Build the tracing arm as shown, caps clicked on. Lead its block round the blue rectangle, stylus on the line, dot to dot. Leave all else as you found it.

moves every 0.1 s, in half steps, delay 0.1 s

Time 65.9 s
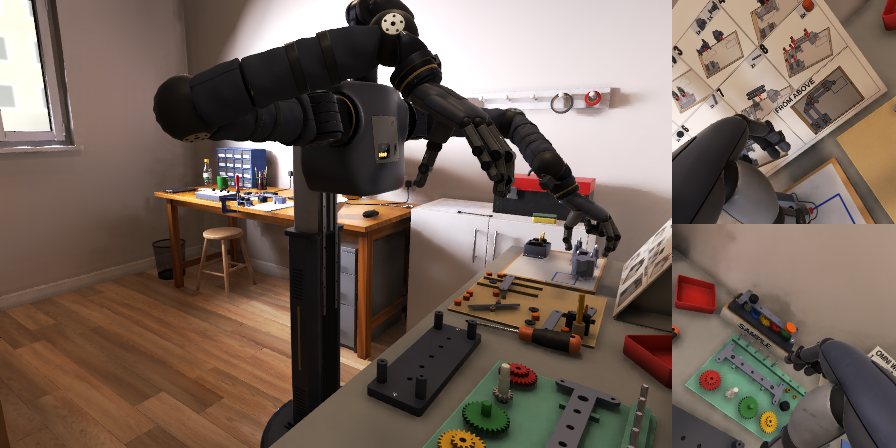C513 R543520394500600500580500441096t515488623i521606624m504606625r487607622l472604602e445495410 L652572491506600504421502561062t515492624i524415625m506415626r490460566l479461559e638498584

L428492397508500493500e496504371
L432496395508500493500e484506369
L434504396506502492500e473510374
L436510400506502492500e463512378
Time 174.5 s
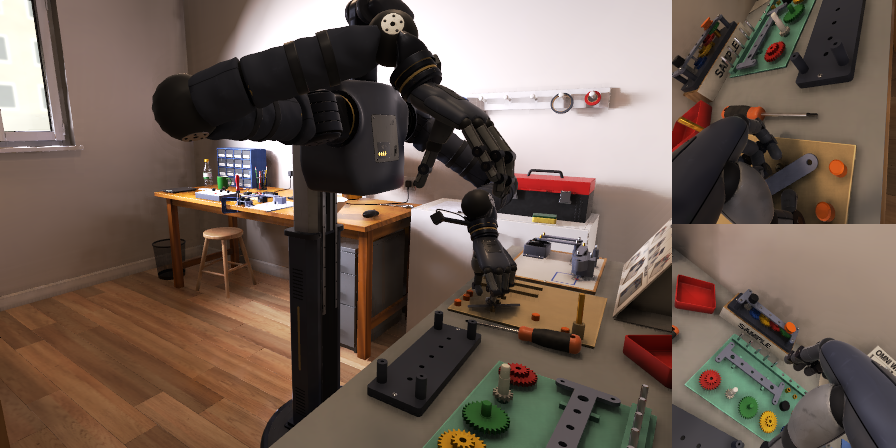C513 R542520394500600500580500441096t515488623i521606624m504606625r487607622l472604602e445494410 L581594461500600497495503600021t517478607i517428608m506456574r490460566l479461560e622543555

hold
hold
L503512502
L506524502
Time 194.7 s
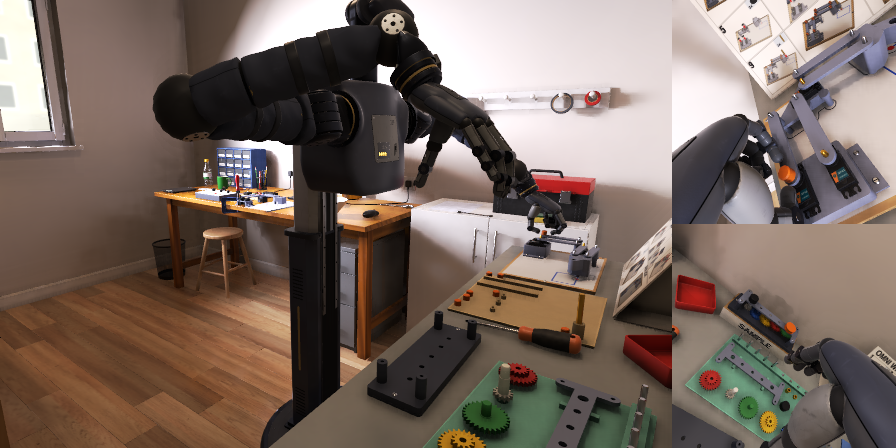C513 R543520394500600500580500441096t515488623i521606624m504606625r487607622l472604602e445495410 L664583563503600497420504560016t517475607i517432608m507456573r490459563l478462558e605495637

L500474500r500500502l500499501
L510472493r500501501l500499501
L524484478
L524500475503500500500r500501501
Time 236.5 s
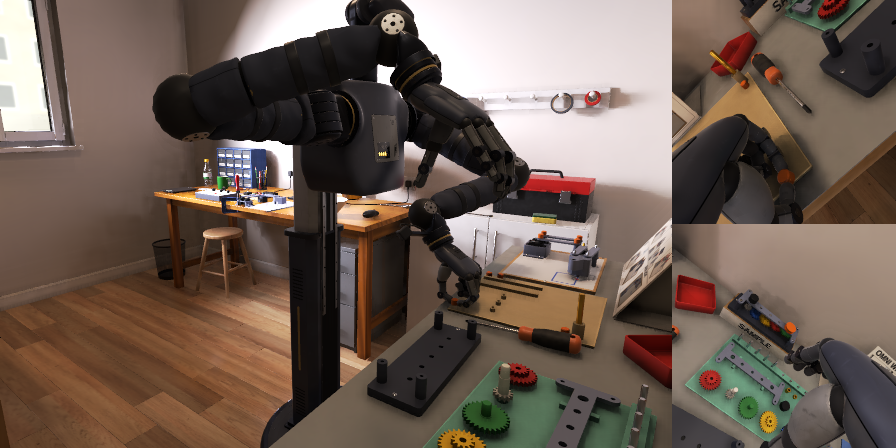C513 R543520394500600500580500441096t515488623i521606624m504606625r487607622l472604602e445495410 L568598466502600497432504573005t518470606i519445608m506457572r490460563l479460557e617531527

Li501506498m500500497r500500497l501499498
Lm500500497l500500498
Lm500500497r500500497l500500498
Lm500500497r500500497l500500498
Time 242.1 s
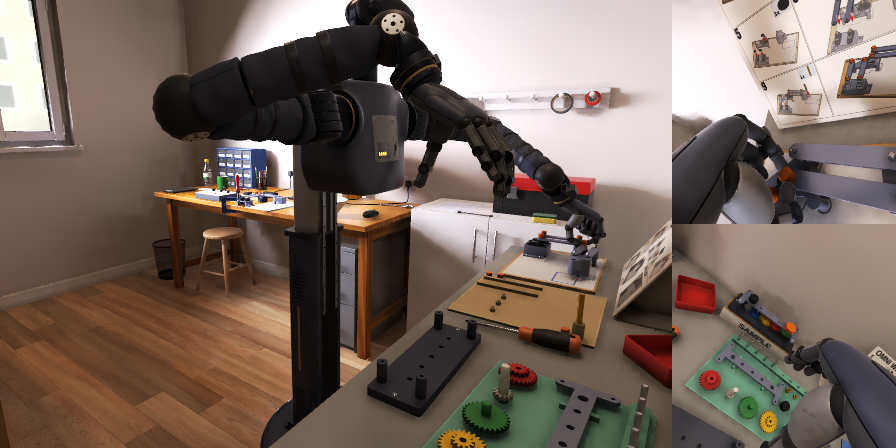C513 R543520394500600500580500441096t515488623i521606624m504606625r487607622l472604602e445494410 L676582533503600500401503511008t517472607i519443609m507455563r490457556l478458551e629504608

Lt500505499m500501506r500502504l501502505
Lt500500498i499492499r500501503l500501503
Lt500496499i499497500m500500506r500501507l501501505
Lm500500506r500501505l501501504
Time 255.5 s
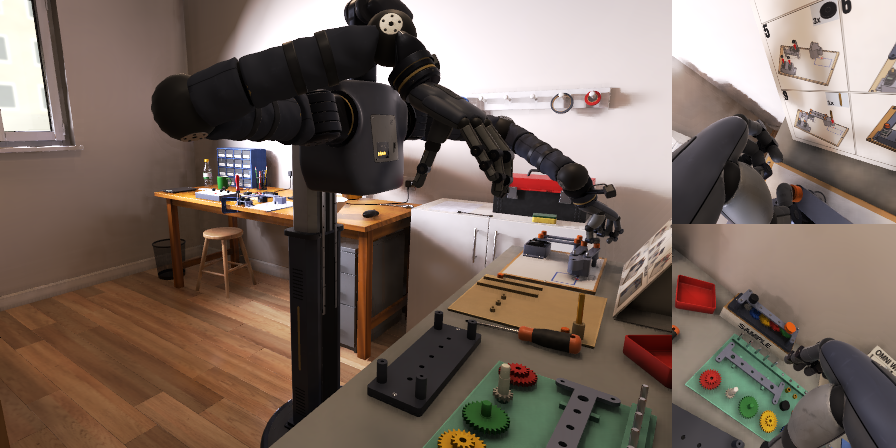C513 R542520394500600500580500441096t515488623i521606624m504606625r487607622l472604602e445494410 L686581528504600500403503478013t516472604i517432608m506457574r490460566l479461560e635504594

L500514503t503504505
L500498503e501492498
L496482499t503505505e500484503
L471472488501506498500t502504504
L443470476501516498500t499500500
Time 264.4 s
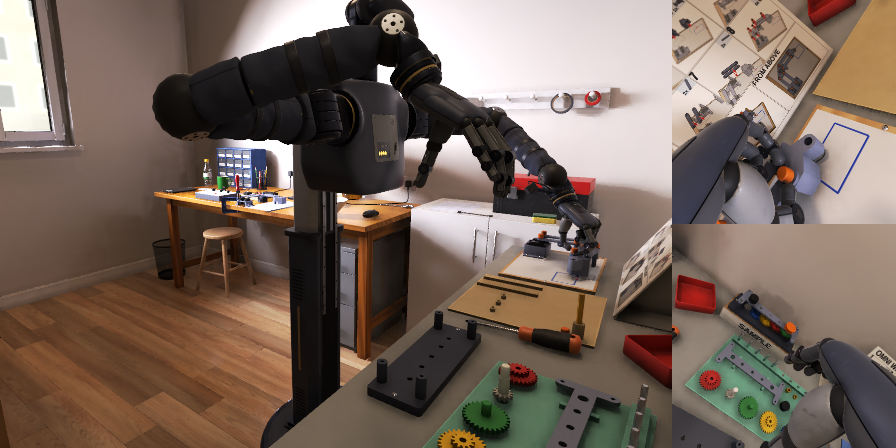C513 R543520394500600500580500441096t515488623i521606624m504606625r487607622l472604602e445494410 L660583514500600497461503592015t517474606i518433607m506456567r490459558l478460554e631496605

Lm500500506l500500503
Lm500500505l500500503
Lr500500502l500500502
L500494500r500500502
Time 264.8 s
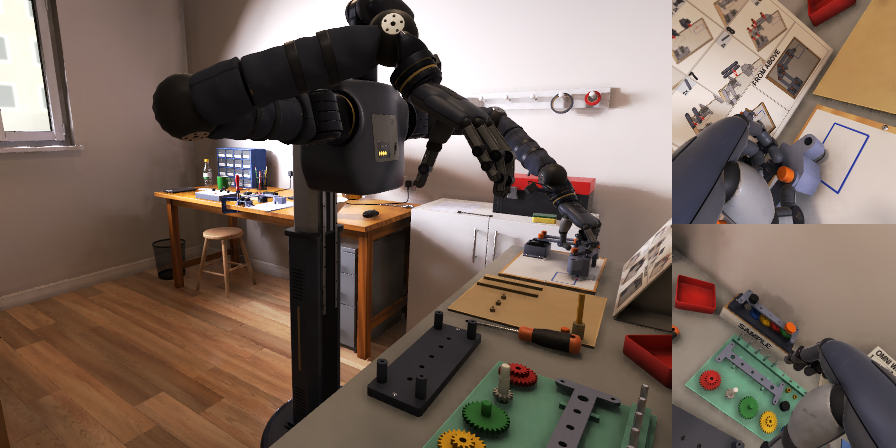C513 R543520394500600500580500441096t515488623i521606624m504606625r487607622l472604602e445494410 L660583514500600497461503592015t517474606i517432608m506457573r490459563l478460557e631496605

L500482500r500500502
L502472497r500500502l500500501
L506478479
L510492465501498498500
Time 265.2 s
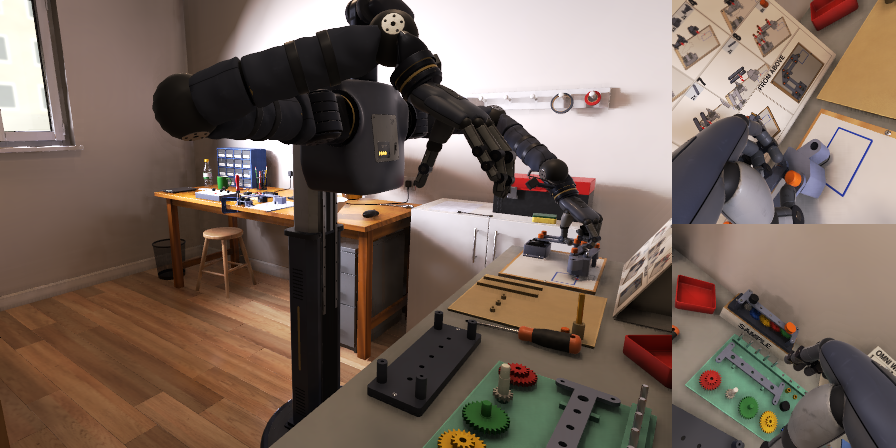C513 R542520394500600500580500441096t515488623i521606624m504606625r487607622l472604602e445494410 L660578512501600496461504592015t517474606i517432608m506457574r490460566l478460559e631495605

L508506473l501501501
L503516492
L498516503
L498514506
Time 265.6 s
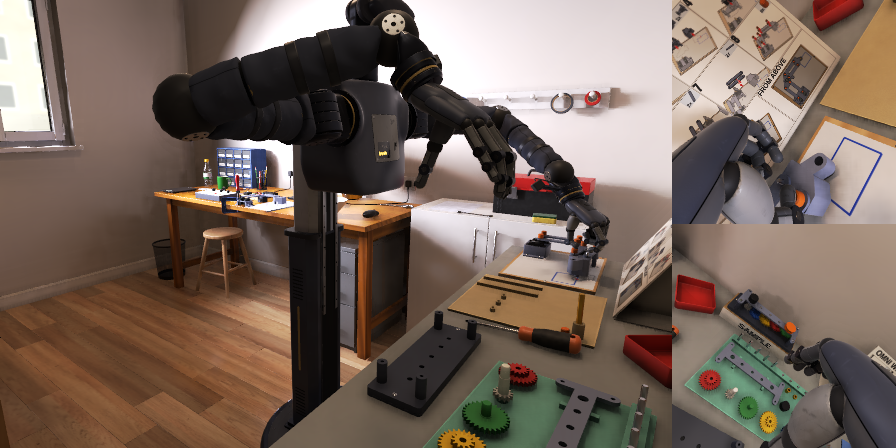C513 R543520394500600500580500441096t515488623i521606624m504606625r487607622l472604602e445494410 L661580509501600497460503592014t517474605i517432608m506457574r490460566l479461560e633496601

L498518506t500501501
L499520504500500500500
L502518504t501503503
hold
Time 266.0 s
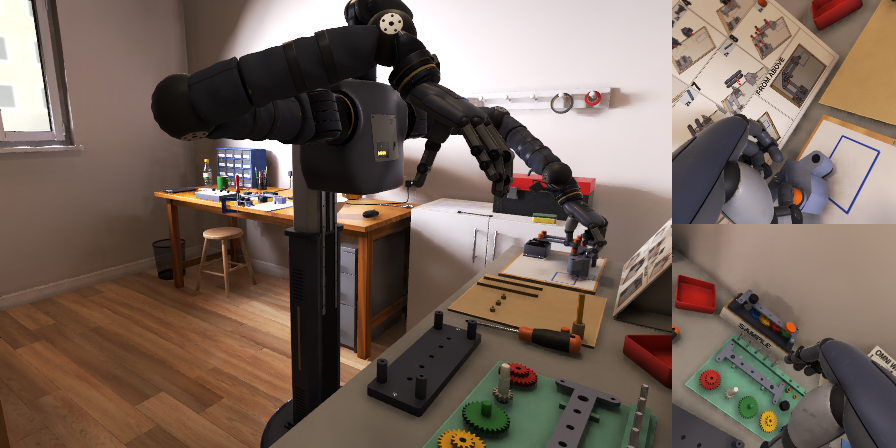C513 R542520394500600500580500441096t515488623i521606624m504606625r487607622l472604602e445494410 L661581509502600497460504592013t516472604i517432608m506457574r490460566l479461560e633496601

hold
L501498506t501504504
L497480500e496484505
L485468476498490503500t501504504
L469462451495480506500t500499500
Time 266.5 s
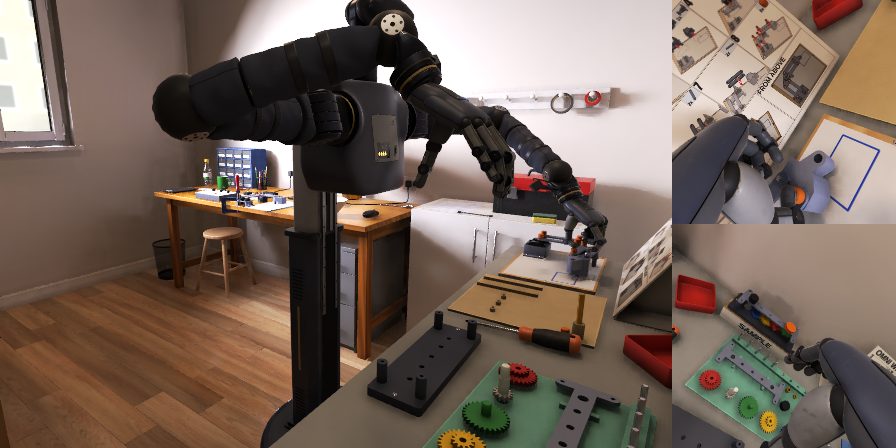C513 R543520394500600500580500441096t515488623i521606624m504606625r487607622l472604602e446495410 L661578509501600497459503591016t517476607i517432608m506457574r490460566l479461560e633494601

L452466428494468511500
L441472412492460514500
L439478405489456514500t500499499
L440484404487456513500e515520415
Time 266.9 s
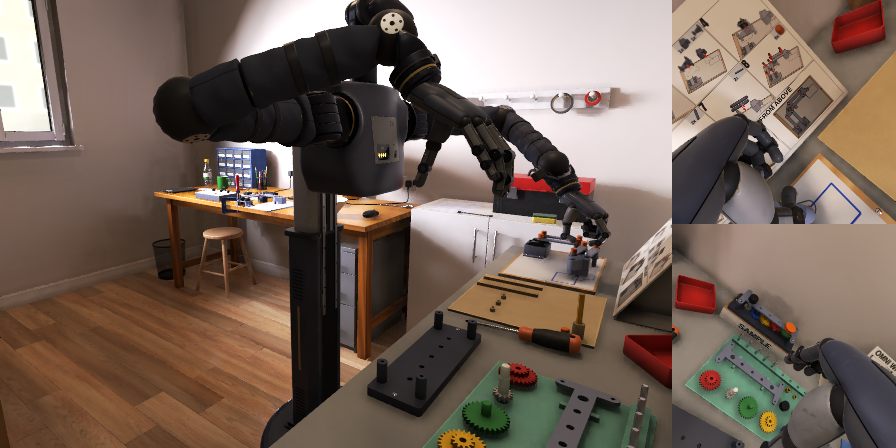C513 R542520394500600500580500441096t515488623i521606624m504606625r487607622l472604602e446495410 L651572495495600492440503580015t517475607i517432608m506457574r490460566l479461560e635496593

L439490405486456512500e513520404
L438494407484456511500
L435500404484456511500
L434502402484454508500
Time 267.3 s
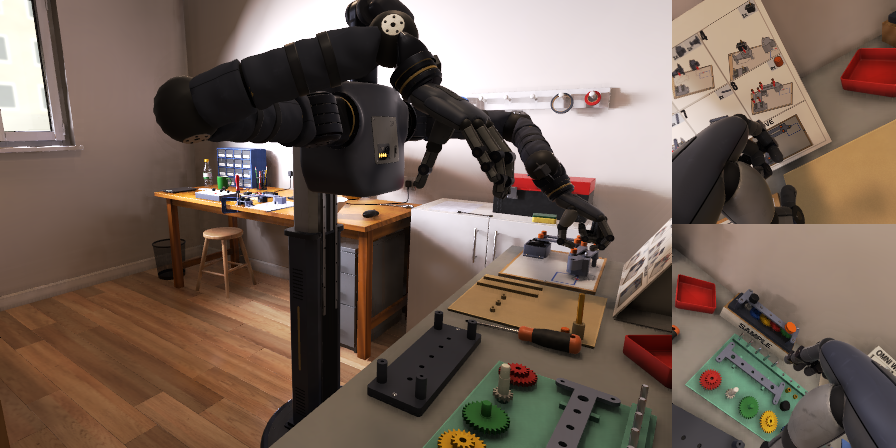C513 R542520394500600500580500441096t515488623i521606624m504606625r487607622l472604602e446495410 L638569473491597479417504556015t517474607i517432608m506457574r490460566l479461560e638502573

L432506402484454508500e475540375
L432508402482456507500e462536372
L429516405482456504500e446544373
L430526411483456502500e433552380
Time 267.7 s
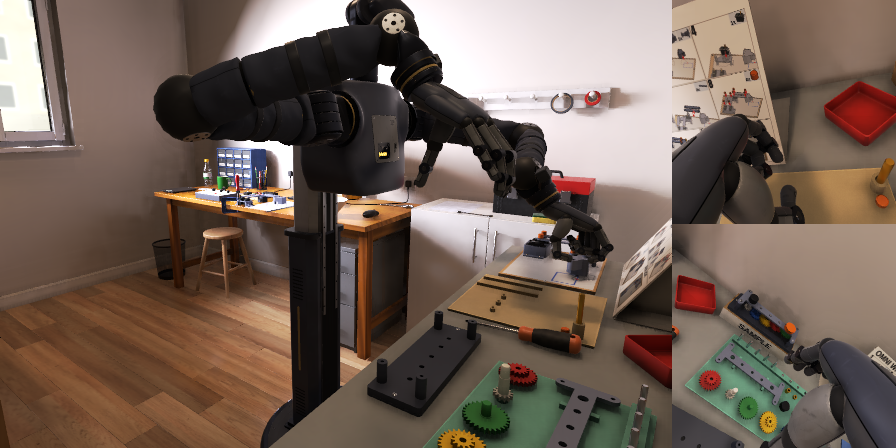C513 R543520394500600500580500441096t515488623i521606624m504606625r487607622l472604602e445495410 L623570450495593465403503524015t517474607i517432608m506457574r490460566l479461560e633511546

L441542422484462501500e428552400
L455562437488472499500e428552420
L475574463493484500500e447546454
L494576488
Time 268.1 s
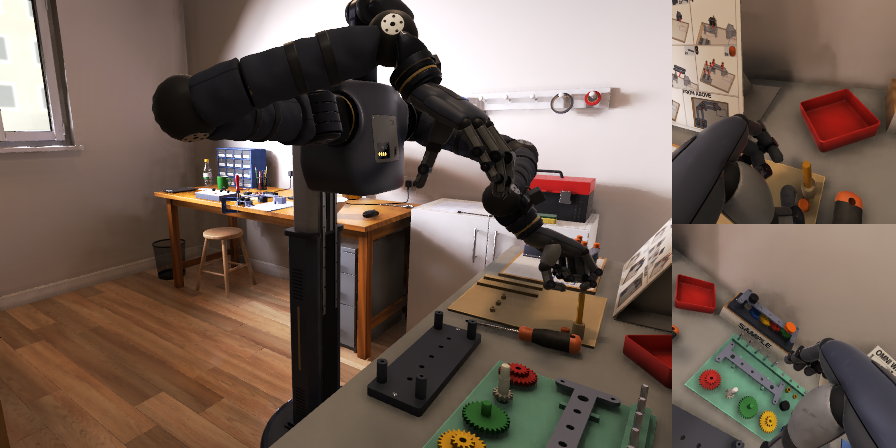C513 R542520393500600500580500441096t515488623i521606624m504606625r487607622l472604602e445495410 L610581431506589454400504494015t517474607i517432608m506457574r490460566l479461560e616524521

L502562501
L499542504
L500522503
hold
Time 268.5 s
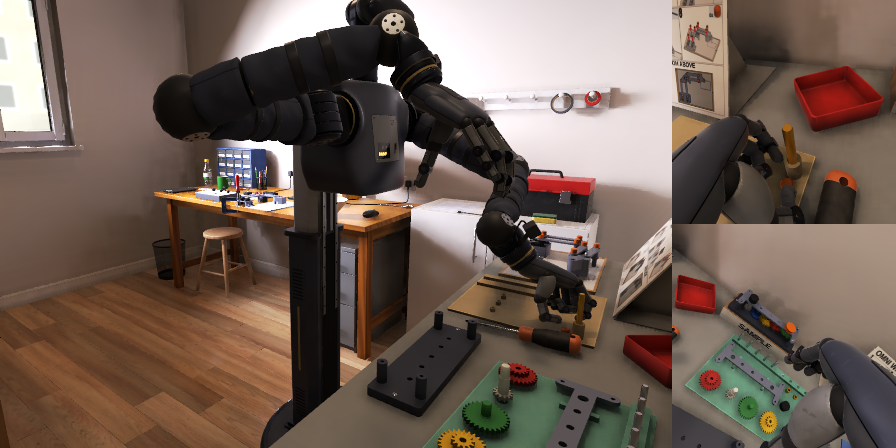C513 R543520394500600500580500441096t515488623i521606624m504606625r487607622l472604602e445495410 L610593430506588453400503493015t517474607i517432608m506457574r490460566l479461560e613530521

hold
hold
hold
hold
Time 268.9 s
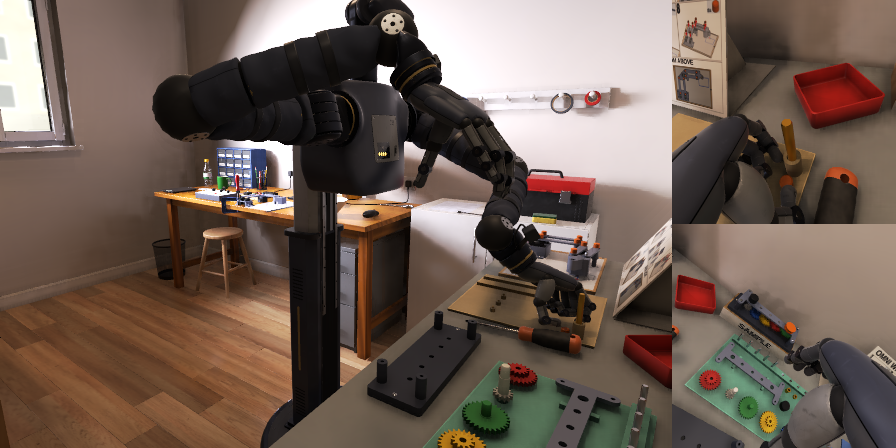C513 R543520394500600500580500441096t515488623i521606624m504606625r487607622l472604602e445495410 L610594430506588453400504493015t517474607i517432608m506457574r490460566l479461560e613530521

L495510504
L492520507
L495522506500502500500
L498516503
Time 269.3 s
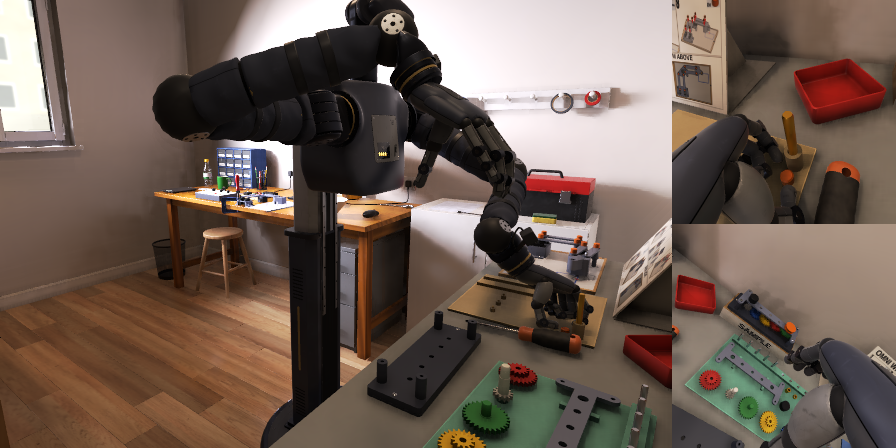C513 R542520394500600500580500441096t515488623i521606624m504606625r487607622l472604602e445495410 L609597431506588453400503493015t517474607i517432608m506457574r490460566l479461560e612532522

hold
L500504500
hold
L500502500t499500500
Lt500497500i501504500
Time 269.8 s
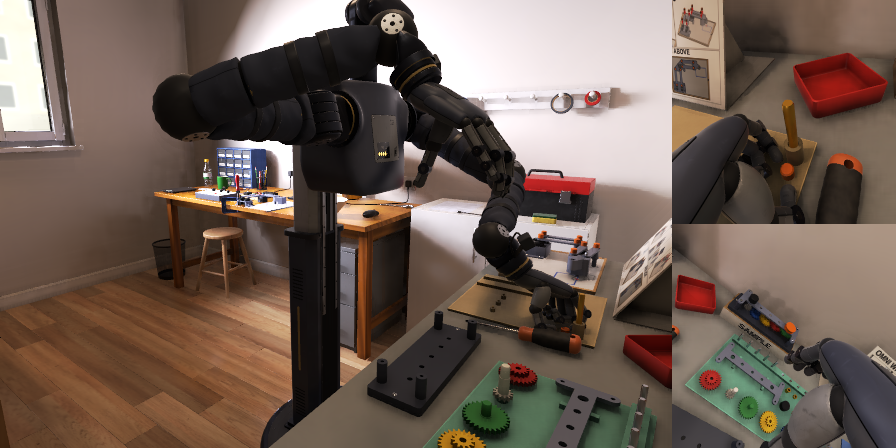C513 R542520394500600500580500441096t515488623i521606624m504606625r487607622l472604602e445495410 L608598431506588453400503494014t518474606i517432608m506457574r490460566l479461560e612533522

Lt500496500i501505500
Li501505500
Lt499497501i500505500
Li500505500
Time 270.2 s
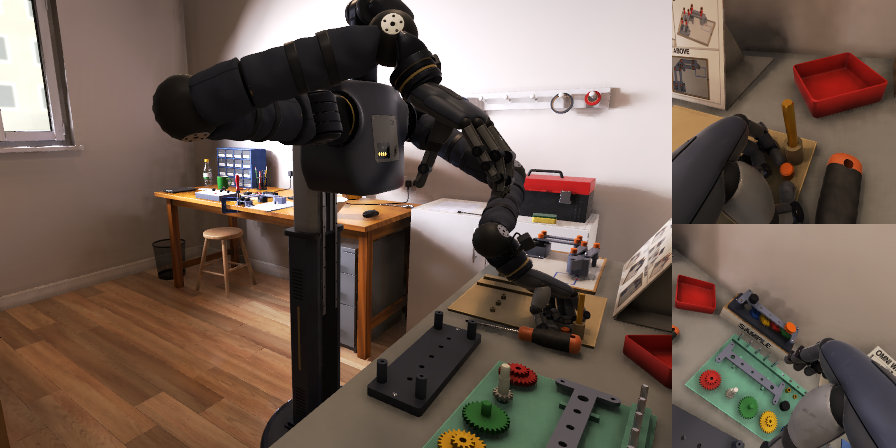C513 R542520394500600500580500441096t515488623i521606624m504606625r487607622l472604602e445495410 L608598431506588453400503494009t518471606i518437608m506457574r490460566l479461560e612533522

Lt499498501i500505500
L502502501t500497500i501505500
Lt500496500i501505500
Li501505500
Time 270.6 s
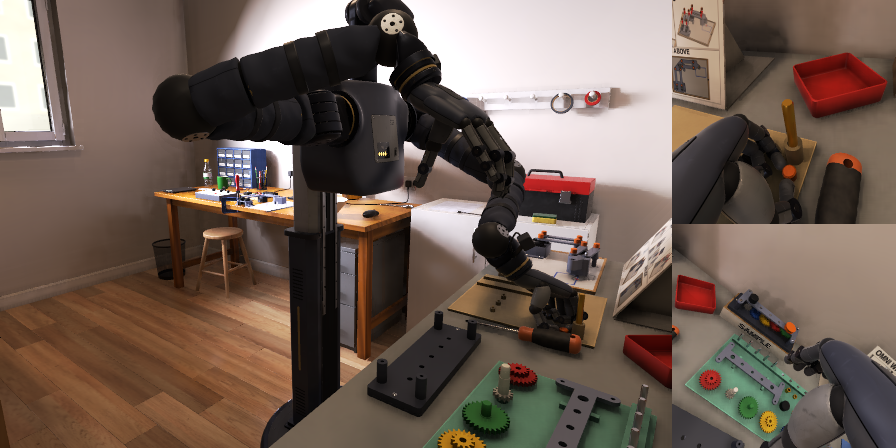C513 R542520394500600500580500441096t515488623i521606624m504606625r487607622l472604602e445495410 L608598431506588453400503494003t518468607i519443608m506457574r490460566l479461560e612533522

Lt499500500i500501499
Lt499498498i500503497m500500499r500500498l500500499
Lt500496497i501505496m500500497r500500497l500500497
Ll501500497
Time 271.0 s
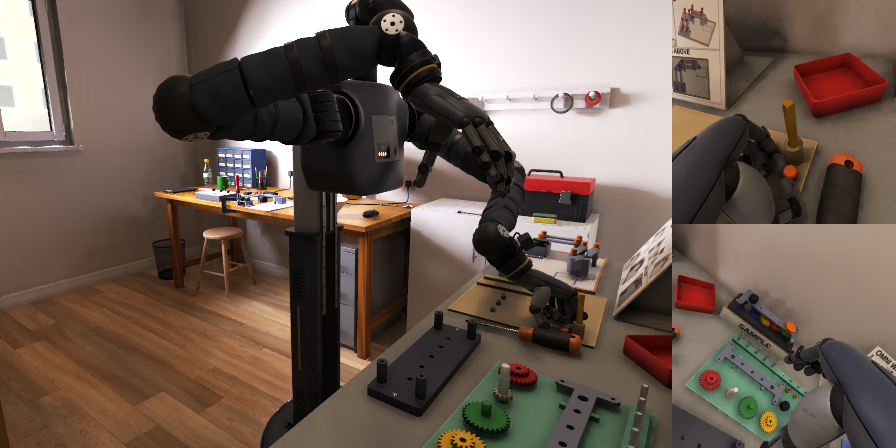C513 R542520394500600500580500441096t515488623i521606624m504606625r487607622l472604602e445495410 L608598431506588453400503494002t518467606i518443608m506457573r490460565l479461559e612533522

Lt500496498m500500497r500500497
Lm500500497r500500497l501499497
Lt499498499i500505498m500500497
Lt499497499m500500497r500500497
Lt499497498m500500497r500500497l500500498
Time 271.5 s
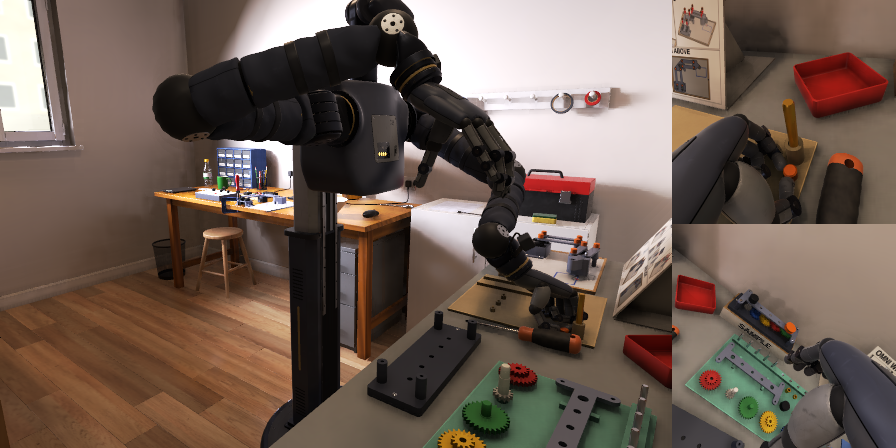C513 R542520394500600500580500441096t515488623i521606624m504606625r487607622l472604602e445495410 L608598432506588453400504494002t519467606i519443608m506457569r491460561l479460555e612533522

Lt499496498i501506497m500500497l500500498
L500500500m500500497r499499498
L503490500m500500497r499499498l500499498
L504476498t500497498i501505498m500499498e510482497
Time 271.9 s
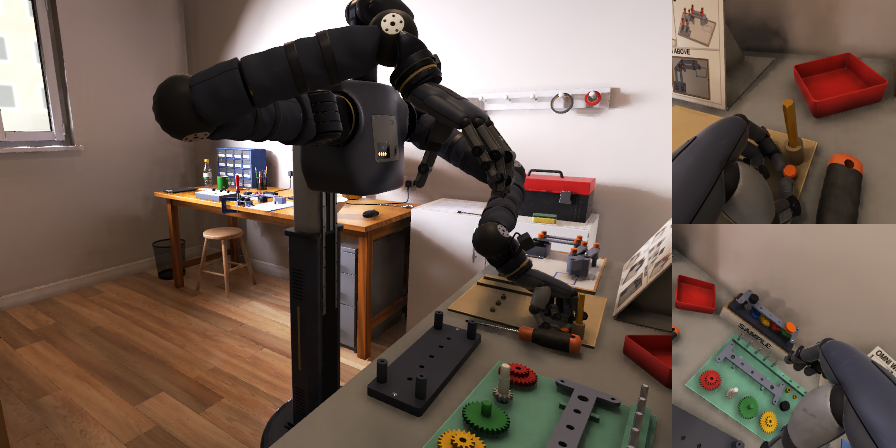C513 R542520394500600500580500441096t515488623i521606624m504606625r487607622l472604602e445495410 L608598432506588454400504494002t518467607i518443608m506456565r490459558l479460553e612532522

L504454498t500498499i501504498m500499500r500498499l500499500e514472495
L503434500m500499502r500499501l500500501e518466499
L505410504500502500500m500500503r500500502l500500502e528454506
L515396514500508500500r500500502e541444522
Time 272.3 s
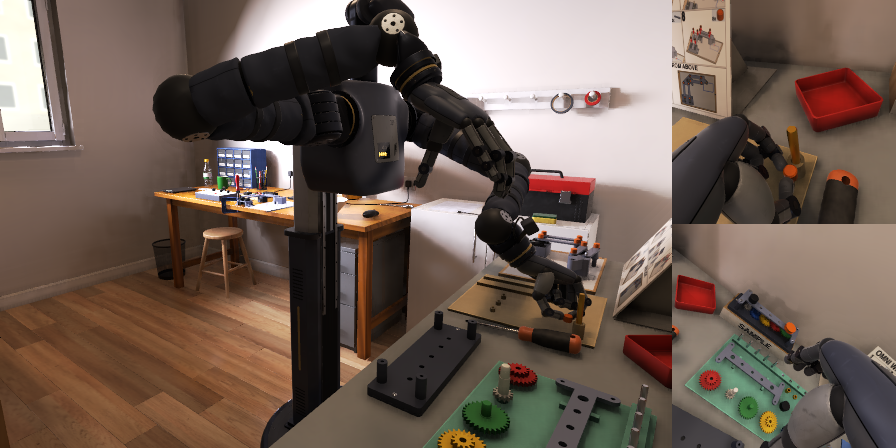C513 R543520394500600500580500441096t515488623i521606624m504606625r487607622l472604602e445495410 L609586431506588453400504494002t518467607i519443609m506455565r490458558l478459552e617524522

L541420549500524500500e570448574
L565454586500540500500e588454628
L576476601500550500500t500497498e582456659
L576484604502552501500i501505498e560460665
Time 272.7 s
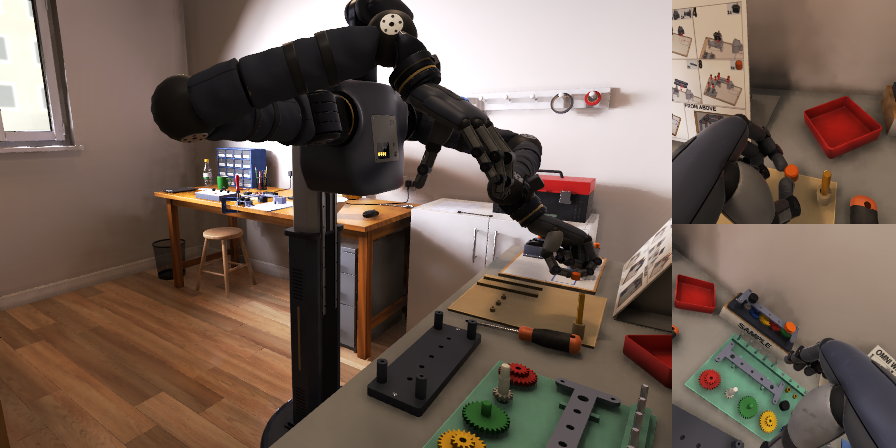C513 R542520393500600500580500441096t515488623i521606624m504606625r487607622l472604602e445495410 L617572441499588453401504511002t518467607i519444608m506456566r490458559l478459554e629516538

L572488603500552503500i501505497m500500499r500500499l500500499e539458666
L569492601499554502500t500496498m500500498r500499498e519452656
L572496600500554500500m500500497l500499498e504444636
L571498595502550501500m500499498r500499498e495436605
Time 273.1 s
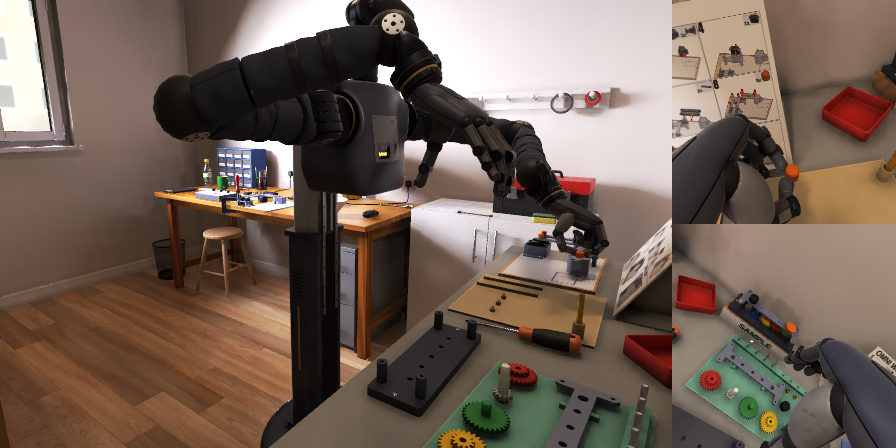C513 R542520394500600500580500441096t515488623i521606624m504606625r487607622l472604602e445495410 L634569467478589459415504553002t518466607i519444608m507456565r490458558l478459553e638503580

Re502500501 L558498569499538502500t500496498i501505498m500499498e494444561
L538500542497524500500t500498499l500500499e495456524
L498500496500498500500t499499502i499500502m500501511r500503509l501503508
Lt499498502i499500502
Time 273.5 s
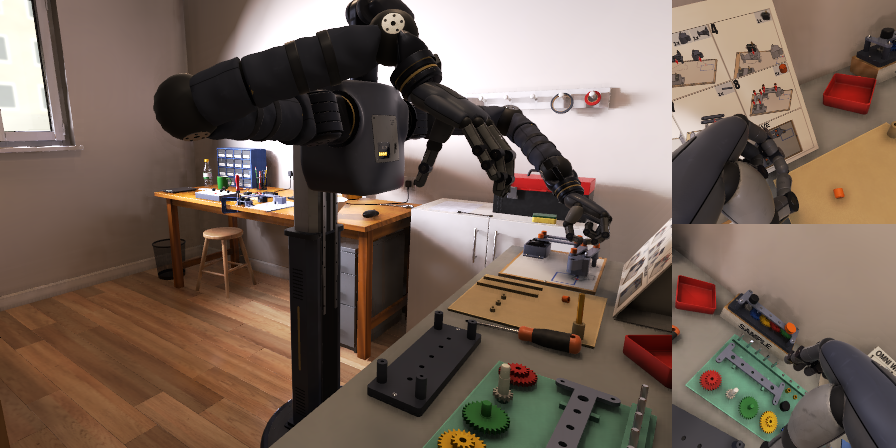C513 R543520394500600500580500441096t515488623i521606624m504606625r487607622l472604602e445495410 L644568481469588465430504571000t518462605i520449606m506455563r490457557l478458551e637496588

Lt500497501
Lt500495500
Lt500499499i500502499
Lt501497498i501504498m500500498r500499498l500499498
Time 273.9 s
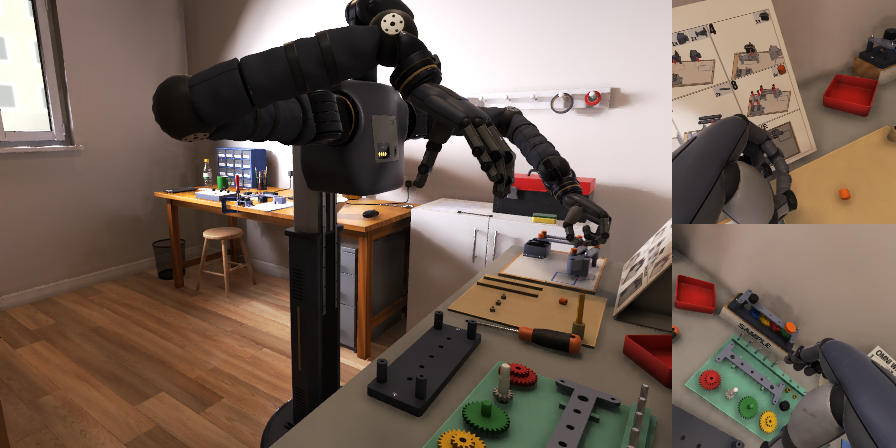C513 R542520394500600500580500441096t515488623i521606624m504606625r487607622l472604602e445495410 L642568478470588464427503568000t517460607i519448608m507456574r490460566l479461560e637497587

Lt501496497i501506497m500500497r500500497l501500497
Li501505497m500500497r500500497l501500497
Lm500500498r500500498l501500498
L498500496505510494500t500498498i500501498
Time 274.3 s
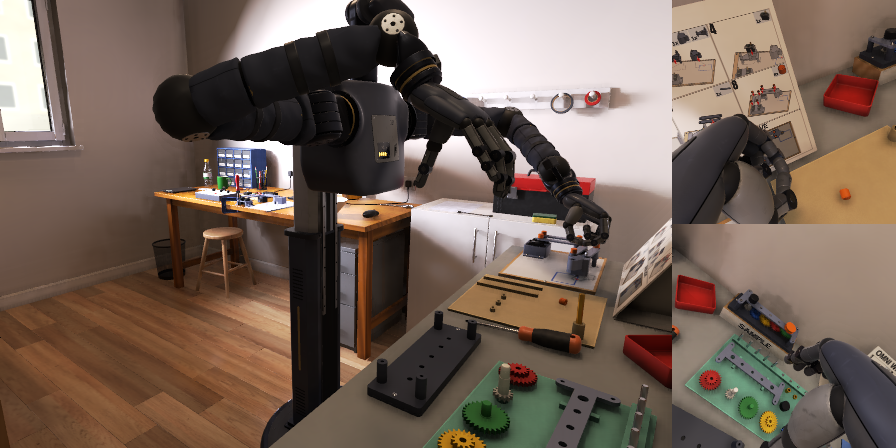C513 R543520394500600500580500441096t515488623i521606624m504606625r487607622l472604602e445495410 L642568478470588464427503568000t518460606i519450608m507456572r490460563l479461557e637497587

L495502491511524489500t500505500i499492500m500500501r500500501l500500501
L489504484516538479500t500512500i498484500m499500502r500500502l500500503
L485508481520550470500i498484501e504462440
L480510477521556463500t500510502m500500502r500500502l500500502e501470443
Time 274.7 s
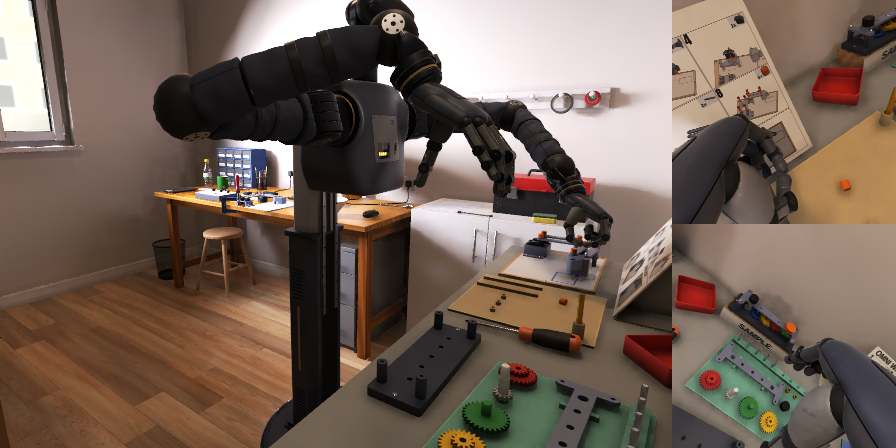C513 R543520394500600500580500441096t515488623i521606624m504606625r487607622l472604602e445495410 L640569476475594478444504583004t517467606i518439607m506456572r490460564l479461558e638489578

L479512479518560461500t500505500m500500502r500500502e501492450
L477514480512560459500e500504460
L478518483506560456500
L478522483501560456500
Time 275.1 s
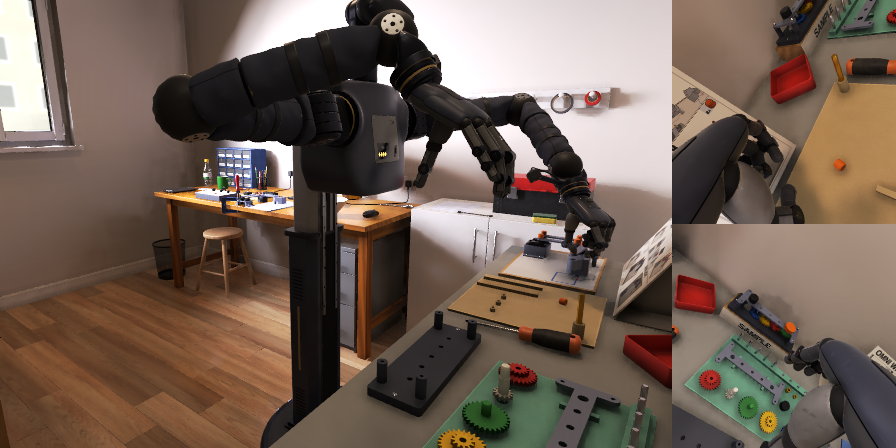C513 R543520394500600500580500441096t515488623i521606624m504606625r487607622l472604602e445495410 L637572473496600496482504598015t518474606i517432608m506456574r490460566l479461559e638488570

L478528483497560458500
L478534486492560458500
L479536489486560459500
L479540489481560463500
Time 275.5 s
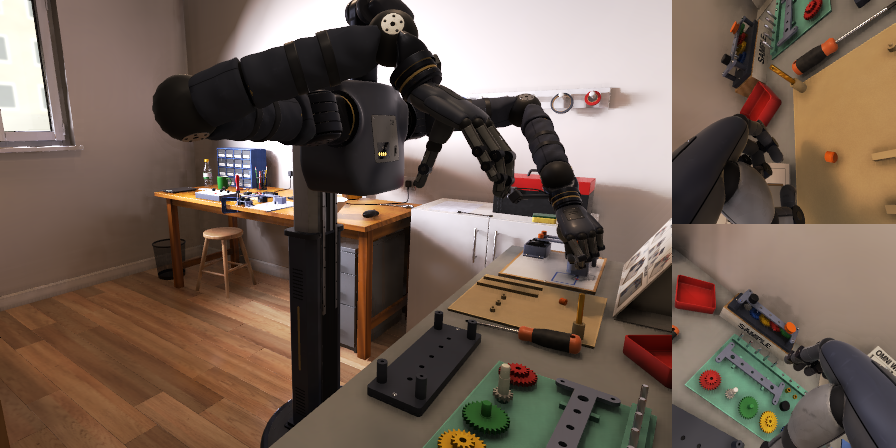C513 R542520394500600500580500441096t515488623i521606624m504606625r487607622l472604602e445495410 L634578469526596489529503596015t518474606i517432608m506456574r490460566l479461559e638490564

L480542487477560465500
L483540489476554469500
L487536490478546476500
L490530493481536483500
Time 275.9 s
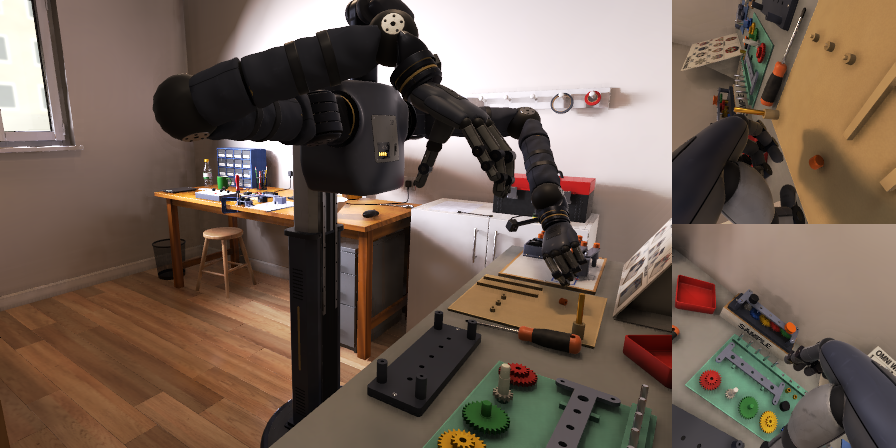C513 R543520394500600500580500441096t515488623i521606624m504606625r487607622l472604602e445495410 L629587464540581456571503570015t518474606i517432608m506456574r490460566l479461559e638502564

L492524497486526489500
L496514499492514494500
L498504499
hold
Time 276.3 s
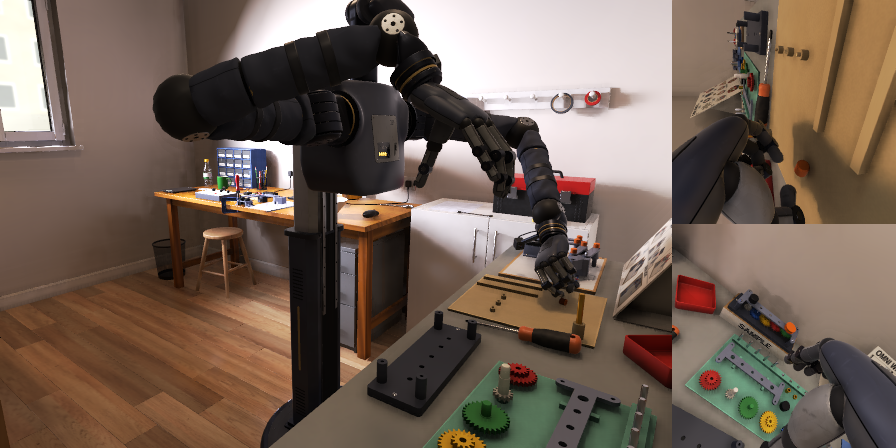C513 R543520394500600500580500441096t515488623i521606624m504606625r487607622l472604602e445495410 L628591463537573443582502557015t518474606i517432608m506456574r490460566l479461559e638506564

hold
L499512502499508502500
L499524502499516502500
L500522503499512502500
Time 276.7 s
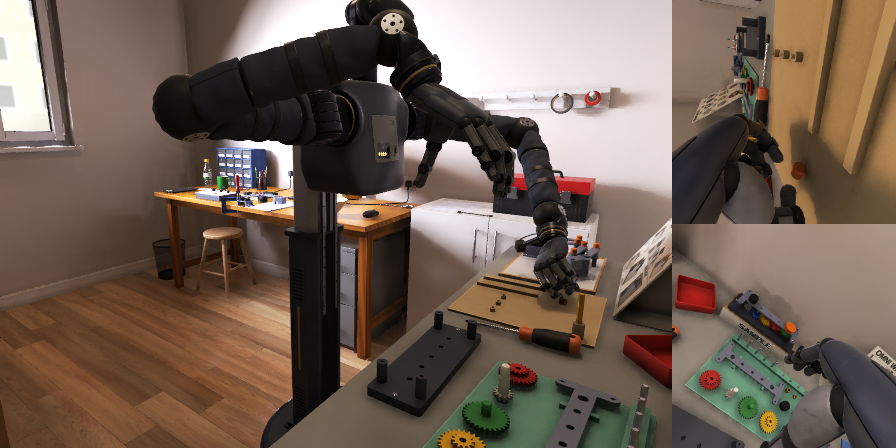C513 R542520394500600500580500441096t515488623i521606624m504606625r487607622l472604602e445495410 L628594463533573440586503552015t518474606i517432608m506456574r490460566l479461559e638505561

L500516500
L500510500
L498506499
hold
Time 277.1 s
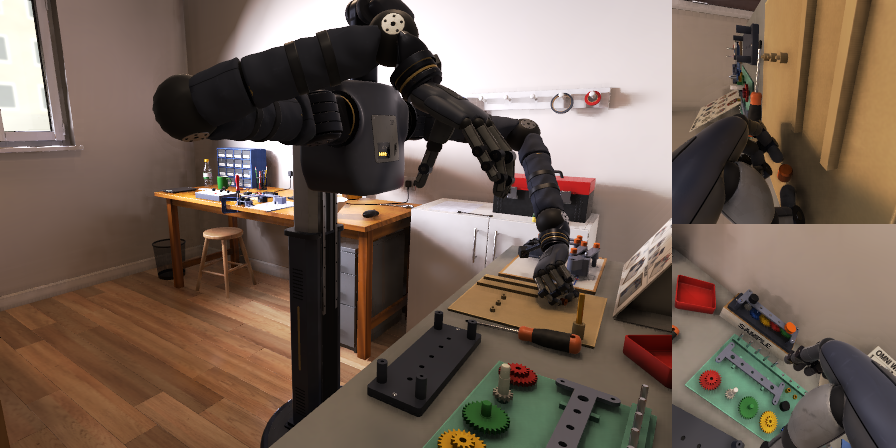C513 R543520394500600500580500441096t515488623i521606624m504606625r487607622l472604602e445495410 L628596463532573439587504550015t518474606i517432608m506456574r490460566l479461559e637507560

hold
hold
Lt500496501i500504500
Li501505500
Lt500496500i501505500
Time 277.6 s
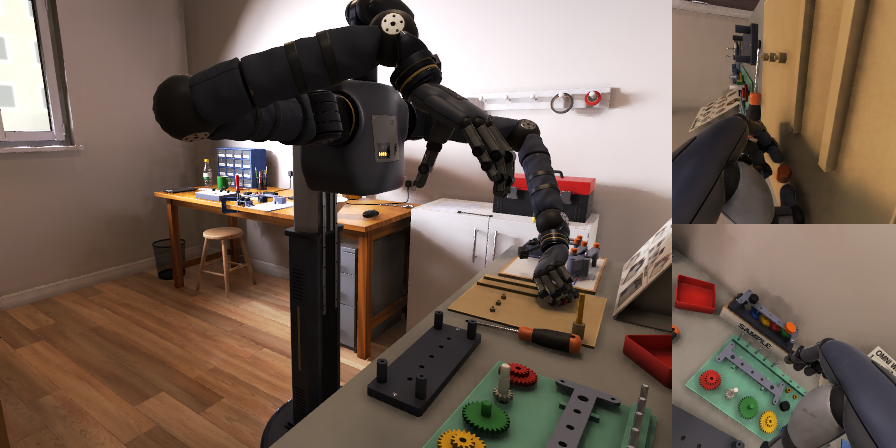C513 R543520394500600500580500441096t515488623i521606624m504606625r487607622l472604602e445495410 L628597463532573439586504550013t517473606i517434608m506456574r490460566l479461559e637507560

Lt500497500i501505500
Li500505500
Lt500498500i500505500
Lt500498500i500505500
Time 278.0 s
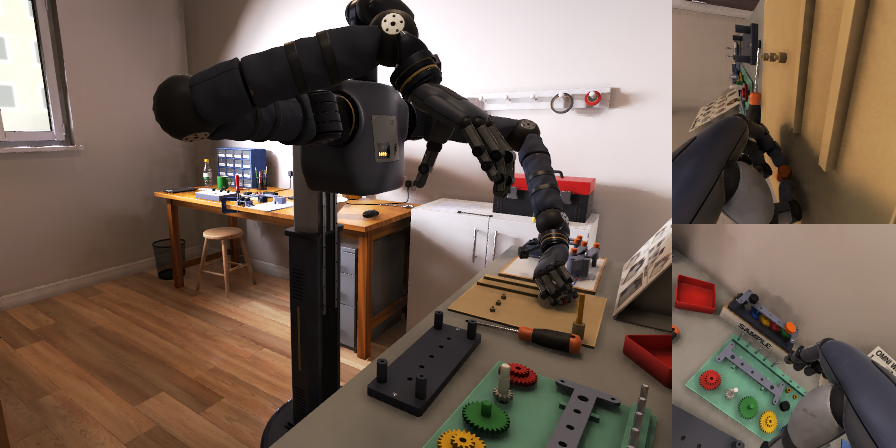C513 R543520394500600500580500441096t515488623i521606624m504606625r487607622l472604602e445495410 L628596463532573439586504550005t517469607i518440608m506456574r490460566l479461559e637507560

Lt500497500i500505500
Lt500500499i500502499
Lt501498498i501503497m500500498r500500498l500500499
Lt501496497i501504496m500500497r500500497l500500497
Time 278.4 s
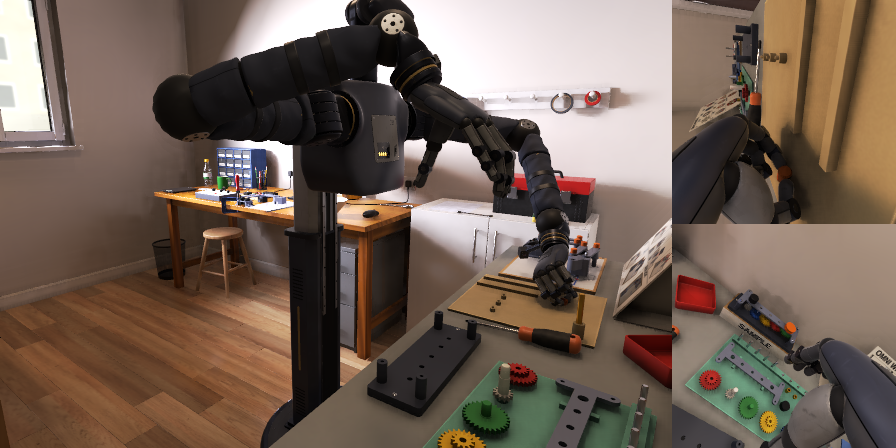C513 R542520394500600500580500441096t515488623i521606624m504606625r487607622l472604602e445495410 L627596463532573439586504550004t517468607i518442609m506456574r490460566l479461559e637507560

Li501504498m500500497l501500497
Lt500496499i501505499m500500497r500500497
Lm500500497r500500497l501499498
Li501505498m500500497l500500498
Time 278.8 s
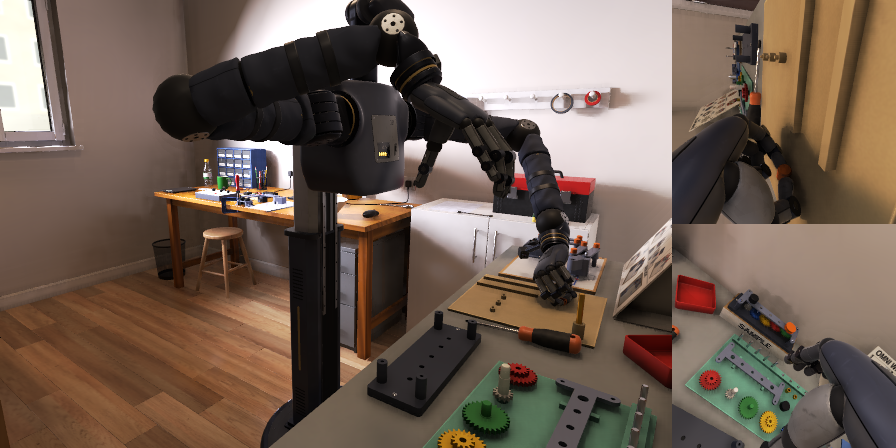C513 R543520394500600500580500441096t515488623i521606624m504606625r487607622l472604602e445495410 L628596463532573439586504550002t518467606i519442608m506456570r491460562l480461556e637507560

Lm500500497r500500497l500500498
Lm500500497r500500497l500500498
L500498500
L500494500m500500497r499499498l500499498
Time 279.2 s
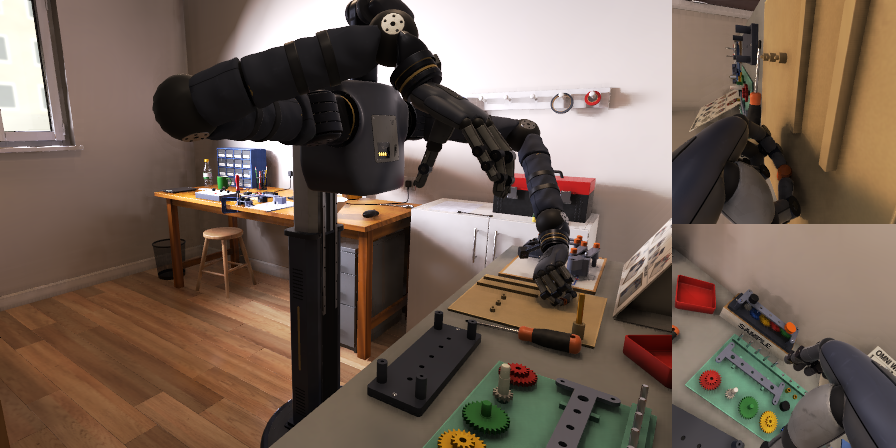C513 R543520394500600500580500441096t515488623i521606624m504606625r487607622l472604602e445495410 L627596463532573439586504550002t518467606i519442608m506456566r491460559l479460553e637507560

L500486500
L499474502
L500464500503498502500m500499498r500499499l500499499
L501462498514488508500
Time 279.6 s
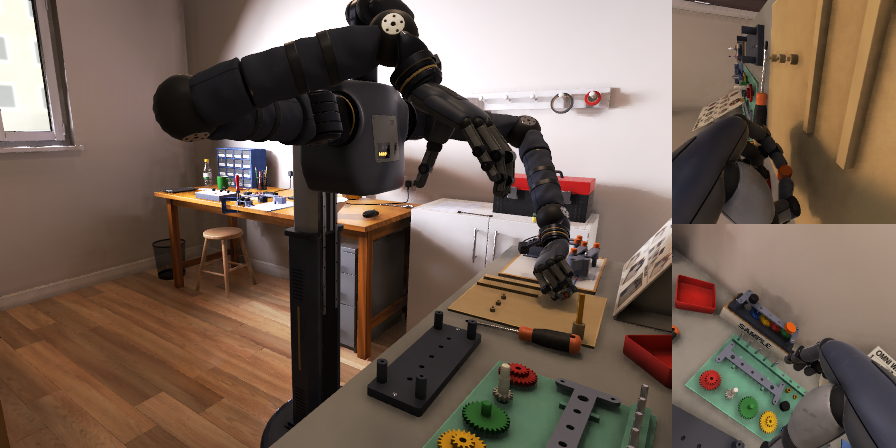C513 R543520394500600500580500441096t515488623i521606624m504606625r487607622l472604602e445495410 L627592463532573440586504550002t518467606i519442608m506456564r490459558l479460552e638504561

L497464498523476515500
L495472496533464526500r500499499l500499499
L495482496537458531500
L498488496529462528500
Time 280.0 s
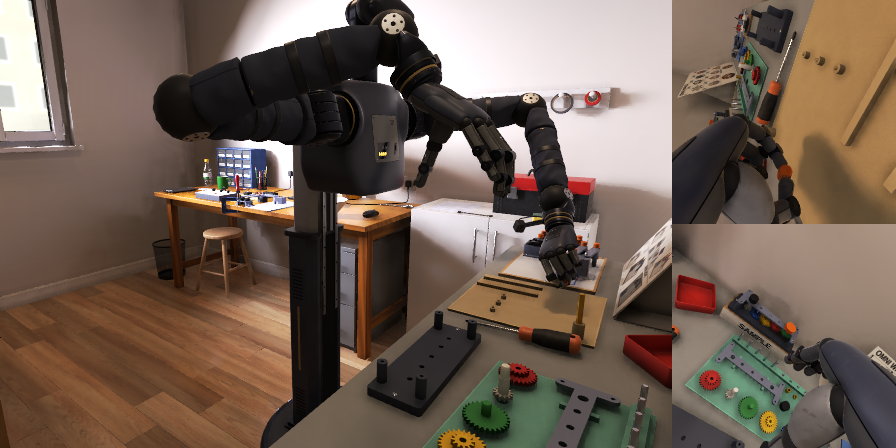C513 R543520394500600500580500441096t515488623i521606624m504606625r487607622l472604602e445495410 L627586463529590466570504571003t518467606i519442608m506455563r490458556l478458551e635485549

L501492498520470523500e481464463
L503494500517476521500e491486483
L503496500516476522500e494494488
L500496497517468531500e495500486
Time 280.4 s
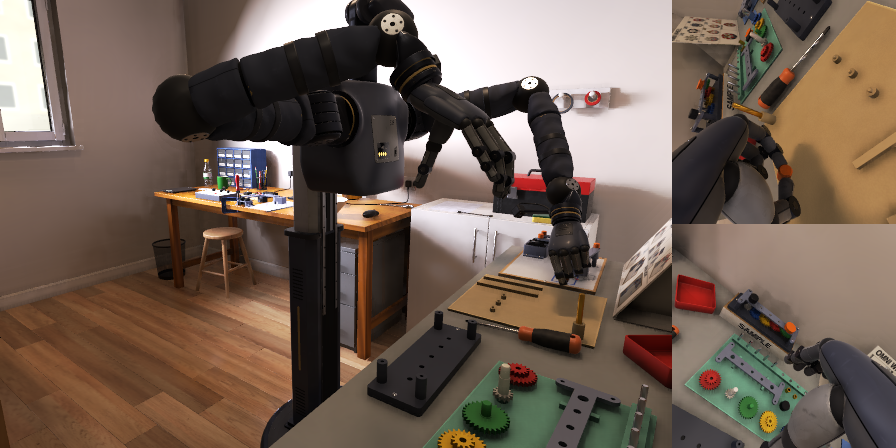C513 R543520394500600500580500441096t515488623i521606624m504606625r487607622l472604602e445495410 L627585464518597484554504584003t518467606i519442608m506455563r490458556l478458551e632479543

L501498498521460539500e497504490
L503502500520454546500
L503506502517452551500e504520501
L503510502510452553500e515542519
